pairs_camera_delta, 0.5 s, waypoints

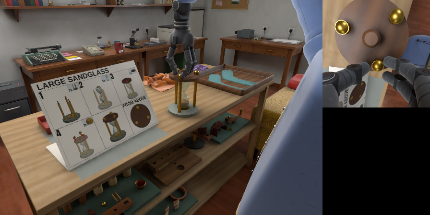R 83 -158 944, 1 90 44, 79 27 -56, 24, tips 0 -24 177, 15 23 178, -15 23 178. Base. Camera 493, -1 -90 -44

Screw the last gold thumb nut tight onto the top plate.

position x=+0 y=+7 z=+4 rotation rx=+0.1 ry=+0.3 rz=+0.1 grip=+1 thumb thumb_x=+0 thumb_y=+0 thumb_z=+0 index index_x=+0 index_y=+0 index_z=+0 middle middle_x=+0 middle_y=+0 middle_z=+0 | base forward=+0 left=+0 turn_left=+0.0
